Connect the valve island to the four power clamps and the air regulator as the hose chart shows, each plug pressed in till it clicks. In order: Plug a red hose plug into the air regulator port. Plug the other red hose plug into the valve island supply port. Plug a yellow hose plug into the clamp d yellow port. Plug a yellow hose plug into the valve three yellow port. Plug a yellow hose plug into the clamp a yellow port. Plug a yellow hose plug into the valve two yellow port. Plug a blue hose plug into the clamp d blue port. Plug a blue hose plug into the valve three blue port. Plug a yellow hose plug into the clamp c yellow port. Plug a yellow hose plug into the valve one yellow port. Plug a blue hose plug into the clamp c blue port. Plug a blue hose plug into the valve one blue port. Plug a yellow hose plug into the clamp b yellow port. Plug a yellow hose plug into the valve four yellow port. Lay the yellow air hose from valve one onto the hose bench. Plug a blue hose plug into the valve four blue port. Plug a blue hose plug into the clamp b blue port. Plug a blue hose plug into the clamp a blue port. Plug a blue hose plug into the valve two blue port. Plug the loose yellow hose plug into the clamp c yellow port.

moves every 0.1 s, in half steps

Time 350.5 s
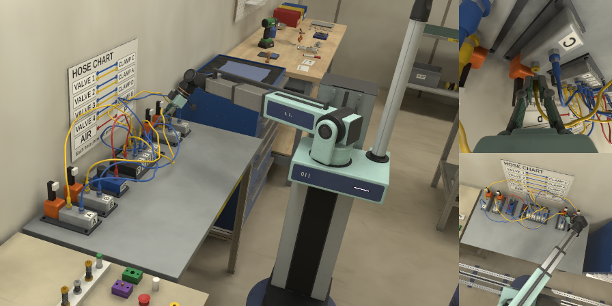C528 R446733753449581473547500412011e494685752

R498522500504500492500
R500522498
R500524500502500494500
R500528500502500496500
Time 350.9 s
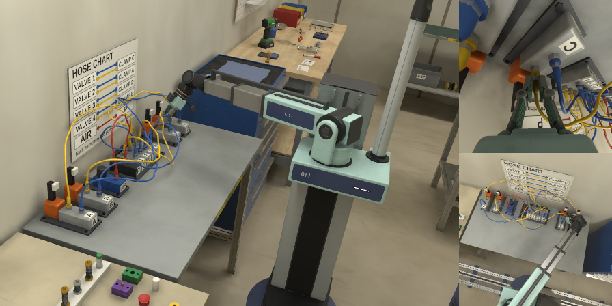C528 R446736753451583474547500412011e493686751

R500532500502500494500
R500532500
R498526502
R500526502500500498500
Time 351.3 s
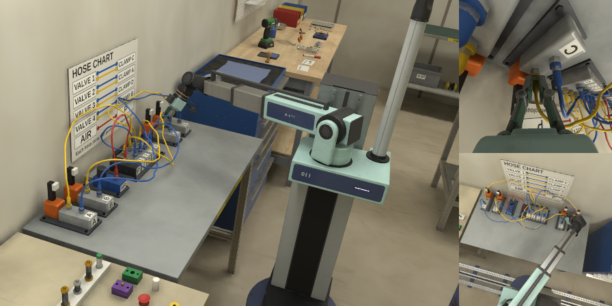C528 R446737753451583474547500412011e493688752

R500526502500500500500
R500526502498500502500
R498524500498500502500
R500516500
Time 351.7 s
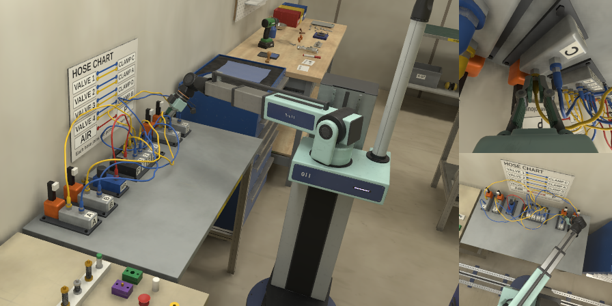C528 R446738753448581473547500412011e494689752

R500508500500500500500
R500502502
R500496502500500500500
hold
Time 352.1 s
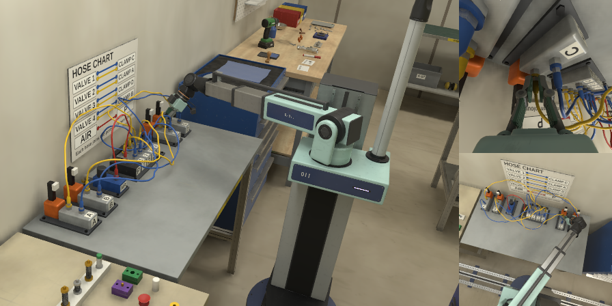C528 R446738753448581472547500412011e495689752

hold
hold
R500496502500500502510
hold
hold
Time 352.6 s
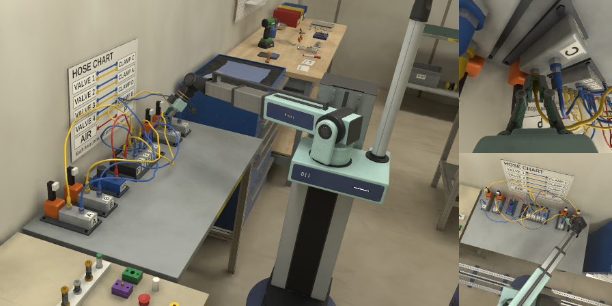C528 R446737753448581472547500412016e495689752

hold
hold
R500500498
R502498500
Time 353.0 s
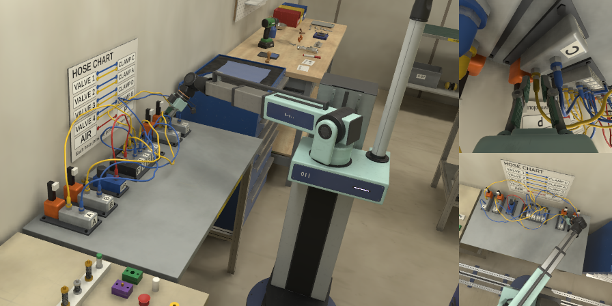C528 R446737753447580472547500412021e495689752

R504492502
R516478507
R531456515500500498500
R551430522
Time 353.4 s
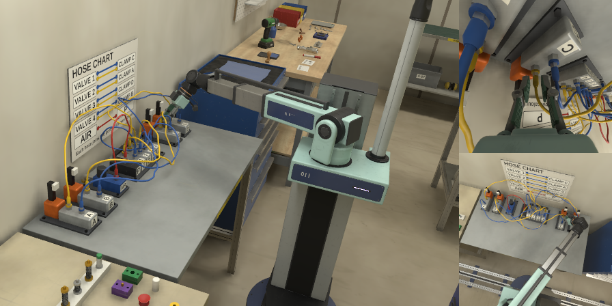C528 R450732754448581472547500412021e497686753

R567408530502500496500
R581396531502500494500
R591390531504500492500
R599390529506500488500
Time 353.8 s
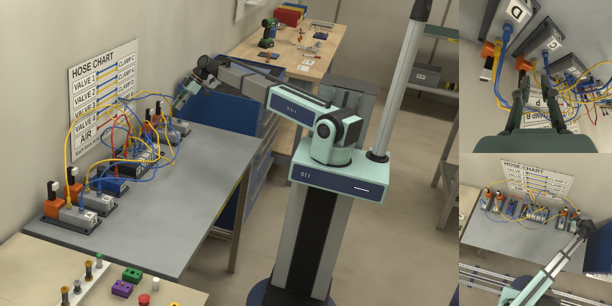C528 R463715760451583474547500412021e507671756

R603394525508500486500
R607398518509500482500
R607404516511500480500
R602414513511500480500
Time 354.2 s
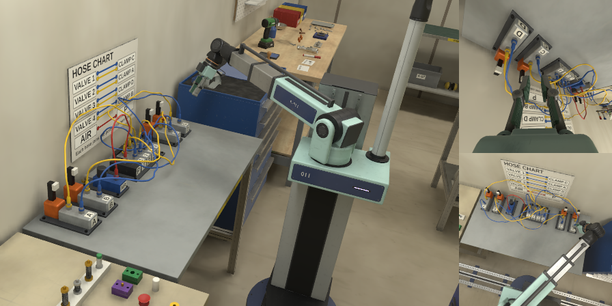C528 R481698763459589479547500412021e519653757

R594426509509500480500
R580440505507500482500
R560456502508500486500
R540472501506498490500
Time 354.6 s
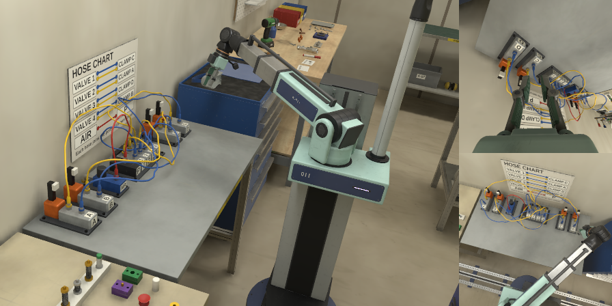C528 R493688764468593483547500412021e527641755

R524484501
R512492502502500496500
hold
R502498500500500498500
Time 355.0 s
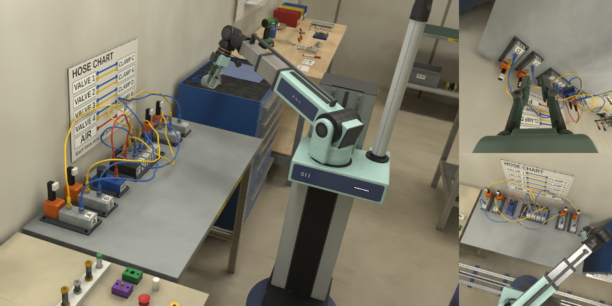C528 R496687764470594484547500412021e528639754

R500500500
hold
hold
hold
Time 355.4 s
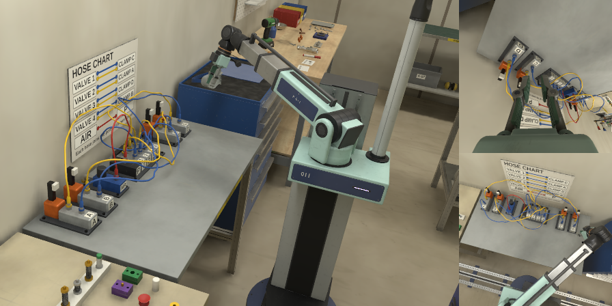C528 R496687764470594484547500412021e528639754

hold
hold
hold
hold
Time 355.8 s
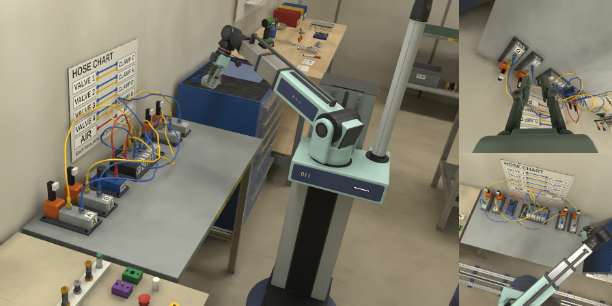C528 R496687764470594484547500412021e528639754

done
